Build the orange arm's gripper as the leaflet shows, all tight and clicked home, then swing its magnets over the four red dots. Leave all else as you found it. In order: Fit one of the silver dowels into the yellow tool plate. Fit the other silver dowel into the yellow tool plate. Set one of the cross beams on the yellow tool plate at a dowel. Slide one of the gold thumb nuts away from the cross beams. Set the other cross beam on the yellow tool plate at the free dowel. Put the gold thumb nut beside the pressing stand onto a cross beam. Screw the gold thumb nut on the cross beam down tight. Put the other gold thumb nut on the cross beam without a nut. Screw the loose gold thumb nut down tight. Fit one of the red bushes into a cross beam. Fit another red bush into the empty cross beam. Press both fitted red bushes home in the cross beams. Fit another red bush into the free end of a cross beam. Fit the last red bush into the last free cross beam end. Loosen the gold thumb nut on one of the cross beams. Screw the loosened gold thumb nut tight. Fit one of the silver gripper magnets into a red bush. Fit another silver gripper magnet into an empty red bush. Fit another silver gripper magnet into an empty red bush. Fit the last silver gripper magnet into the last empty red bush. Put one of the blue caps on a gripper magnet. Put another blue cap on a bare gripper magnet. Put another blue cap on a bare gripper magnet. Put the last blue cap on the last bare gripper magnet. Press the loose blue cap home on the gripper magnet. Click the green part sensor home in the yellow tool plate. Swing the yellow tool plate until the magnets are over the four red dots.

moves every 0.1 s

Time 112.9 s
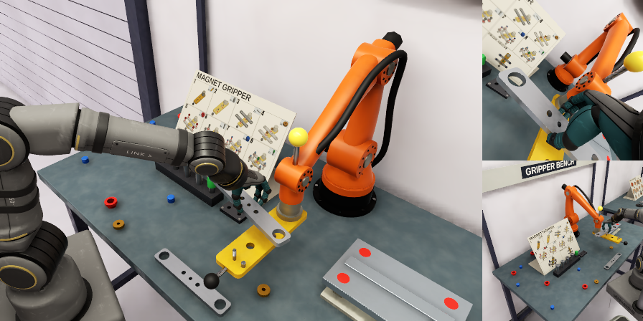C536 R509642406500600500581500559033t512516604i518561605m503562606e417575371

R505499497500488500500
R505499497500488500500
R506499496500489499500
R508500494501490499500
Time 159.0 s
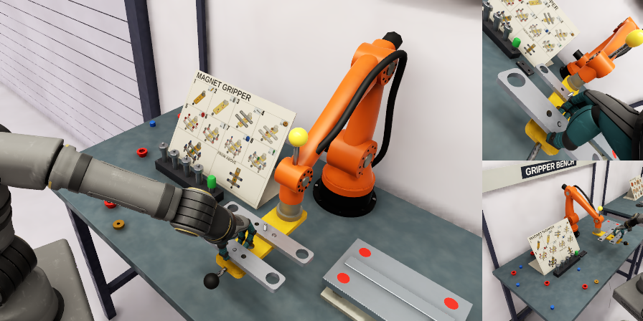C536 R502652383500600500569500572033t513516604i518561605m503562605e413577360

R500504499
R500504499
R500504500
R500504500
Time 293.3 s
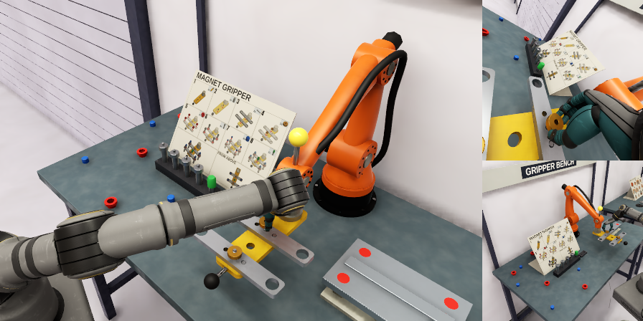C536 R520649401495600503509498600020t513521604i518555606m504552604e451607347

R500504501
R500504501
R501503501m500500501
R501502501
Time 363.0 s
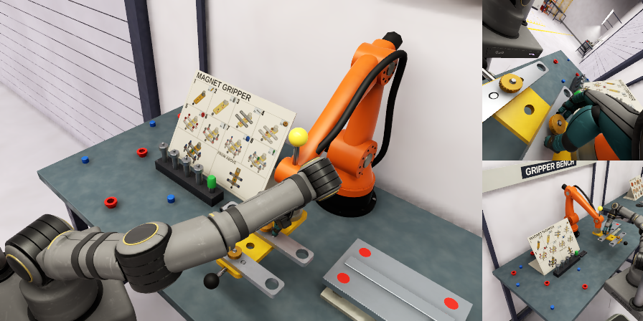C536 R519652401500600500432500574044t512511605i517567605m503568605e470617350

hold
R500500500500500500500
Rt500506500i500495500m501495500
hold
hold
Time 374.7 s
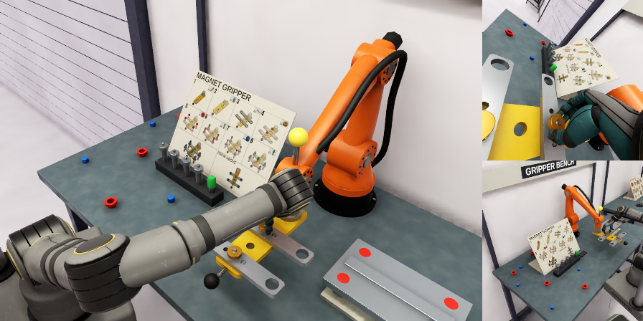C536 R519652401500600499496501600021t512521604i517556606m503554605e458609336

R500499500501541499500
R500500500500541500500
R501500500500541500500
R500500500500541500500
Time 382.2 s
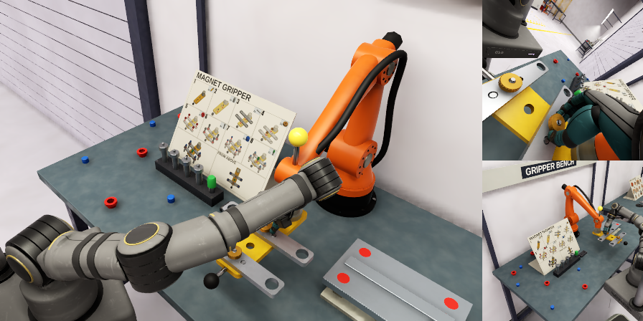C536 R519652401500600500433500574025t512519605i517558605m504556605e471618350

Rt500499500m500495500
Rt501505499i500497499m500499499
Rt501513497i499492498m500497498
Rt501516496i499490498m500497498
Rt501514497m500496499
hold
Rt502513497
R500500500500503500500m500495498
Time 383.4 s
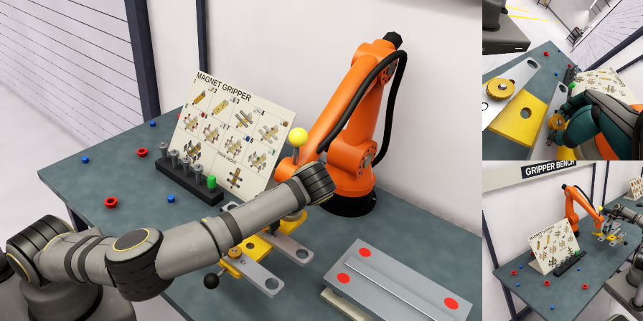C536 R519652401500600499446501584022t512521604i518556605m504555605e468616346

R500500500500540500500t503517495i499489497
R500501500500542500500t503518494m500495498
R500500500501542500500t504518495i499488497
R500500500501542500500
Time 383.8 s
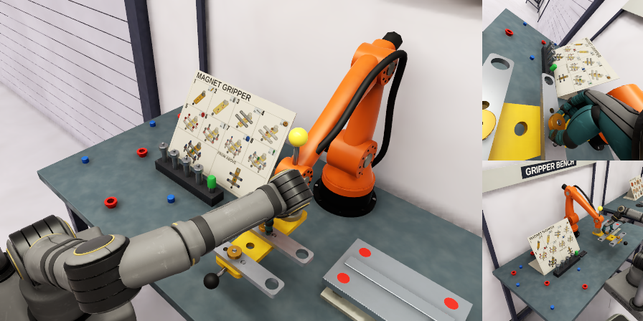C536 R519652401500600499497501600021t512521604i518556605m503554605e458609336

R500500500500541500500
R500500500500541500500
R500500500500541500500
R500500500500541500500
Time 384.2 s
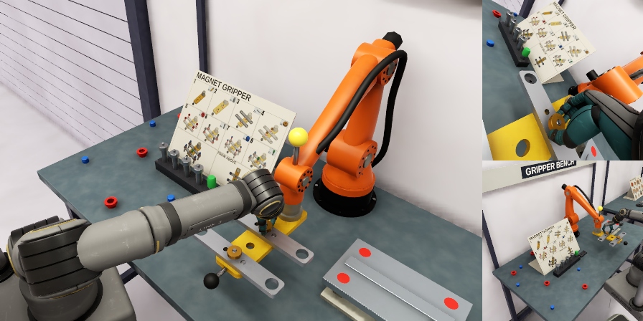C536 R519652401499600499543501590021t512521604i518556605m503554604e447599334

R500500500500541500500
R500500501500541499500
R499500501500542499500
R499500501500542500500
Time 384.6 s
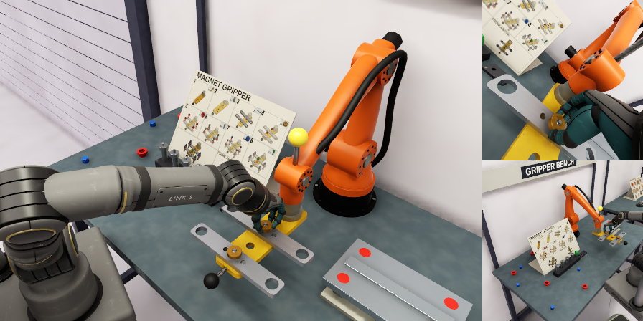C536 R519652401500600500580500561021t512521604i518556605m503554604e436585345

R500500501500541500500
R500501501500541500500
R500501501499541500500
R500500501499541500500
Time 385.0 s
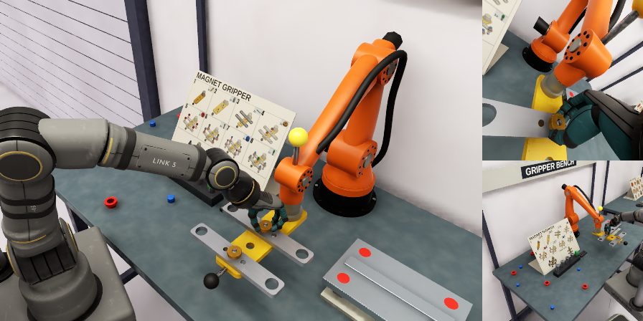C536 R519653401499600500598501517021t512522604i518556605m503554604e427576366

R500500501499541500500
R500499501500542500500
R501499501500542499500
R502499501499542499500
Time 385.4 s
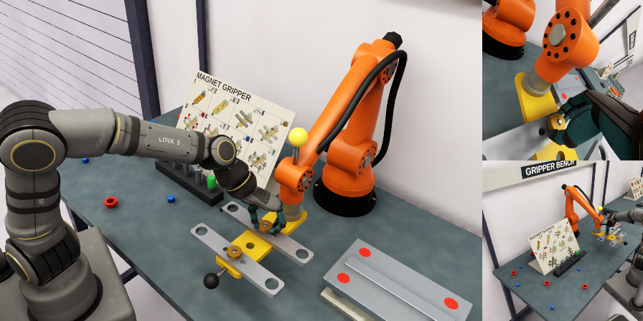C536 R519652402499600501595501470021t512522604i518556605m503554604e428576371

R502499501499542499500
R502499501499538500500
R502499501499532500500
R501499501499522500500
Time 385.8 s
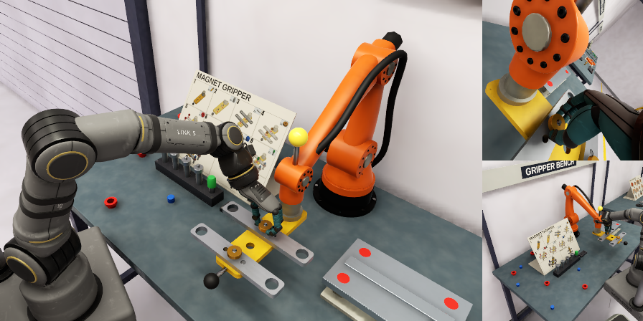C536 R519652402500600501575501434021t511521604i518556605m503554604e438579370

R501499501499512500500i499488496m500496500
hold
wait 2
Rt504514496i499491497m501497498
Rt501505499i500497499m500499499
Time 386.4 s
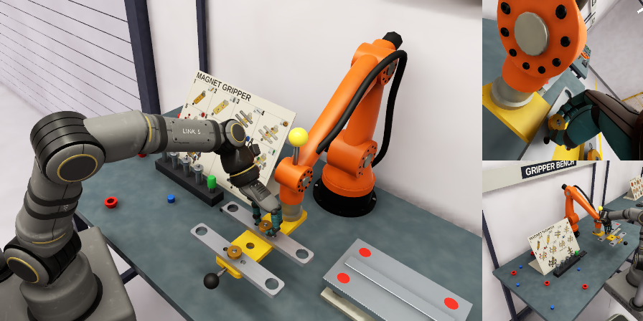C536 R519652402500600501570500429021t511521604i518556605m503554605e441580370

Rt500499500i500501500m500501500
Rt500499500i500501500m500501500
Rt500498500i500502500m500502500
Rt500498500i500502500m500503500
Rt501495500i500505500m500508500
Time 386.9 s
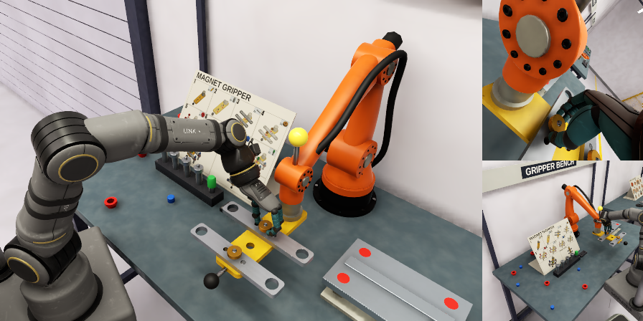C536 R519652402500600500570500429027t511518604i518559605m503557605e441581370

R501500500t501491500i500509500m500511500
Rt502493500
hold
hold
hold
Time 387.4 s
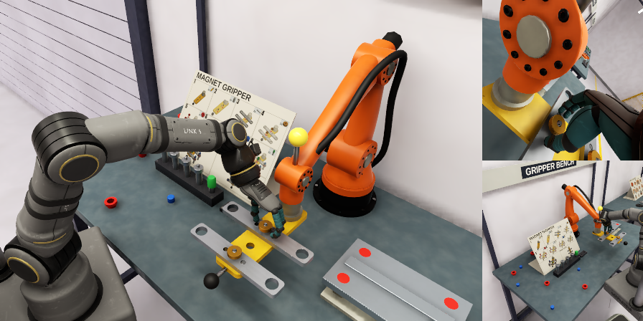C536 R519652402500600500570500429044t513511604i518567605m503568605e441581370

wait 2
R501500500500499500500
R501500500500491500500
R501500500500479500500
R500500500500463500500
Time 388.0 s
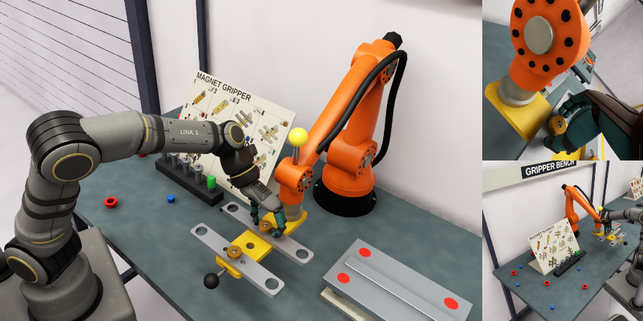C536 R520652402500600500579500439044t513511604i518567605m503568605e439580370

R500500499500451501500
R500500500500443501500
R500501500500440501500
R501501500501439500500
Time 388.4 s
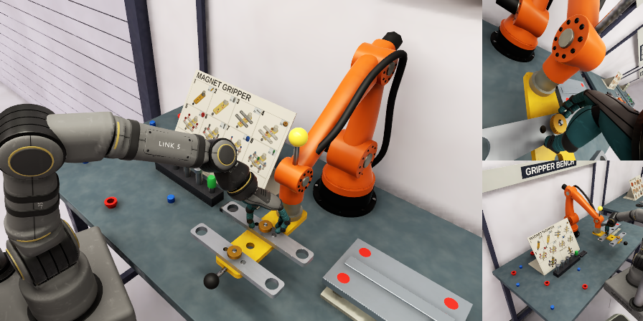C536 R519653402498600499599502490044t513511604i518567605m503568605e429576368

R502499499501439499500
R502498499502439499500
R502498499502439499500
R502498499502439499500
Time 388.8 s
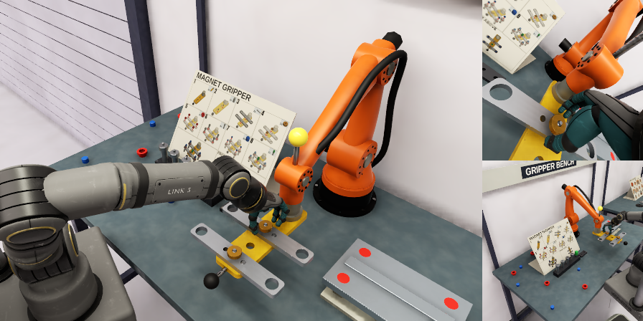C536 R519652402499600499578501563044t513511604i518568605m503568605e436585345

R501500500501439500500
R500501500501439501500
R500501500500440501500
R500501500501448501500
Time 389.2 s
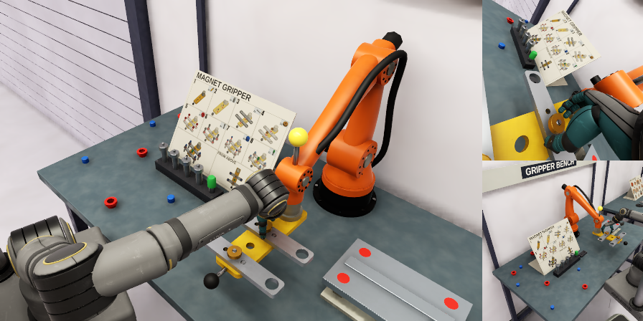C536 R519652401500600499528501596044t513511604i518568605m503568605e451607331

R500501500501459500500
R500501501500475500500
hold
hold
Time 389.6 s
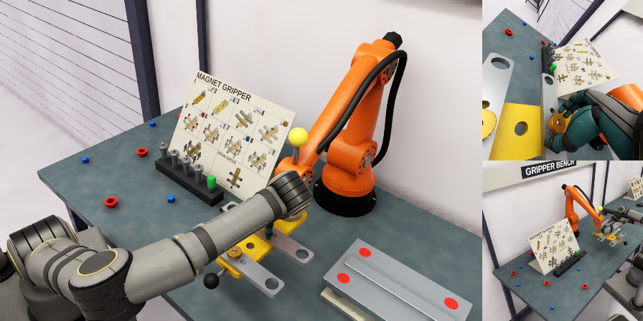C536 R519653401500600500491500600044t513511604i518568605m503568605e460614334

R500500500
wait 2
Rt500506500i500495500m500495500
hold
Ri500495500m500495500
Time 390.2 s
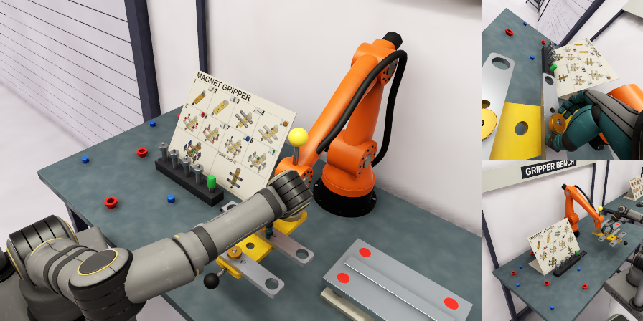C536 R519653401500600499490501600038t513514604i518564605m503564605e460614334

Rt500504500i500495500m500495500
Rt500504500i500495500m500495500
Rt500504500i500495500m500495500
Rt500504500i500495500m500495500
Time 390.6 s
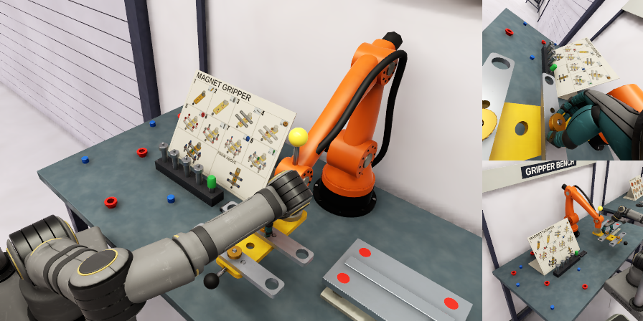C536 R519653401500600499490501600029t513518604i518559605m503559605e460614334

Rt500504500i500495500m500495500
Rt500504500i500499500m500495500
Rt500499500m500495500
Rt500506499i500494499m500499500
Rt501515496i499488497m501496498
Rt502519495i499486496m501495497
hold
Rt502519495i499486496m500494498
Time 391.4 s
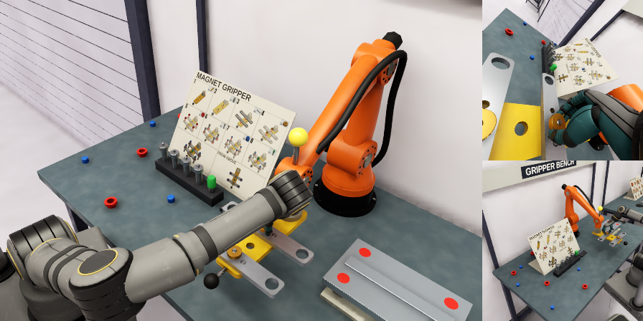C536 R519653401500600499490501600021t512522604i518556606m504554605e460614334

hold
R500499500500503500500t502519494i499485495m500493498
R500499500500508500500t503520494
R500499500500516500500
R500499500500525500500t503521493i499484495
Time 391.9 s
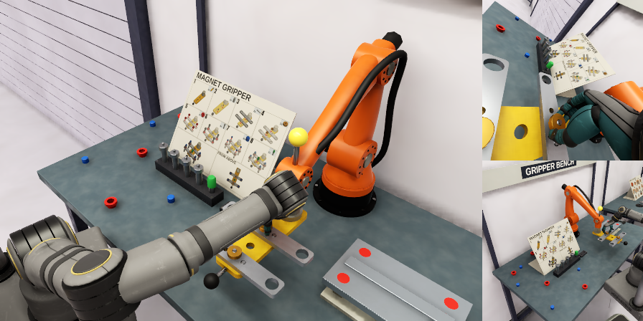C536 R519653401500600499498501600021t512522605i518556606m503554605e458613333

R500499500500531500500
R500499500500534500500t503523492i499483494m501493497
R500499500500535500500t503524492m501492497
R500499500500535500500t504524491i500482493e471469504
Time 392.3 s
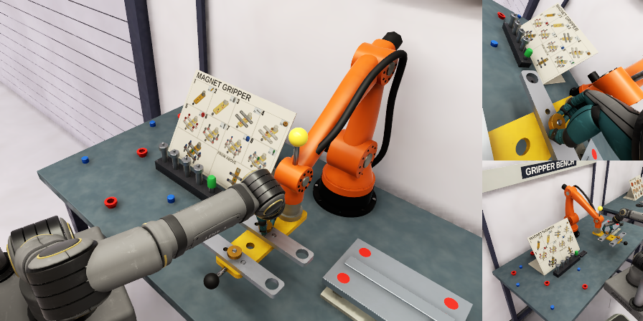C536 R519653401500600499539501592020t512522605i517556606m504554605e450605331

R500499500501535500500
R500499500501535500500i499482494
R500499500500535500500m500492496
R500499500500536500500
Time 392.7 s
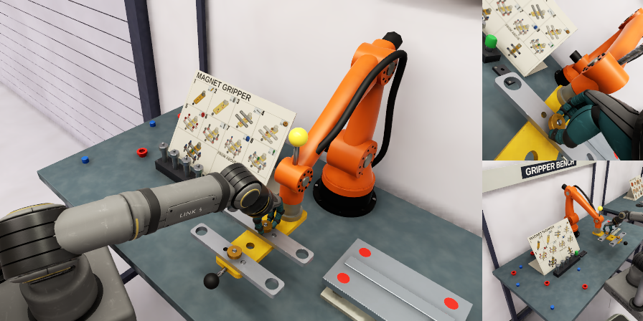C536 R519653401499600500572501569020t512522604i518556606m503554605e441593336

R500499501500533500500
R500499501500527500500
R500499501500518500500
R501499501500510500500
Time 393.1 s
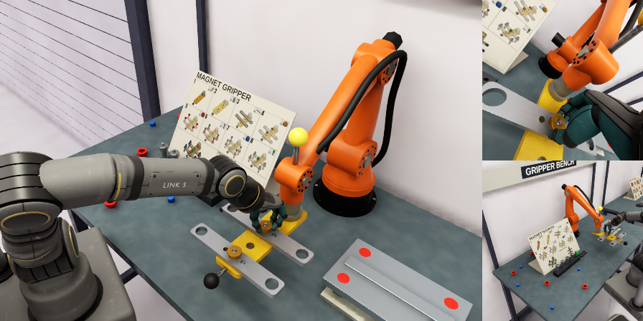C536 R519653401499600500589501545020t512522604i517556606m503553605e433583348

hold
hold
hold
R500499501500503500500
R500499501500507500500
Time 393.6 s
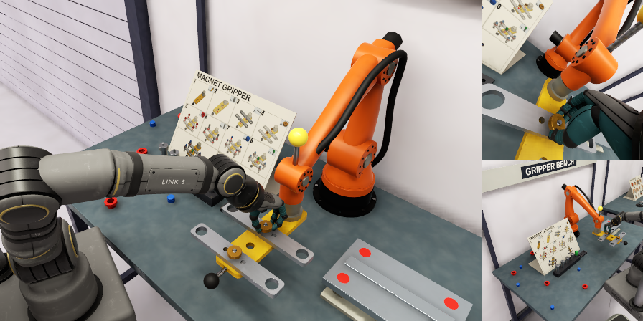C536 R519653402499600500590501543020t512521604i517555606m503553605e432582350

R500499501499512500500
R500500501499516500500
R500500501499519500500
R500499501500520500500
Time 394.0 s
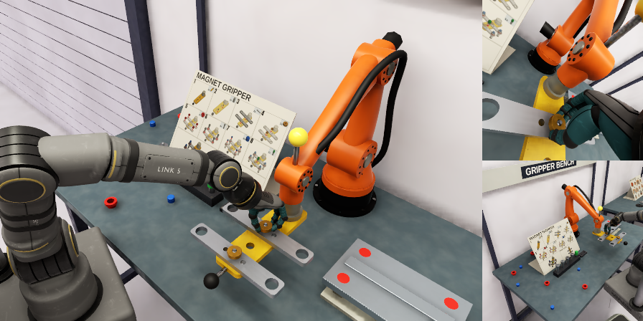C536 R519653402499600500596501528020t511521604i517555606m503553605e429578359

R500499501500518500500t506525491m500493497
R501499501500514500500
hold
R501499500500504500500
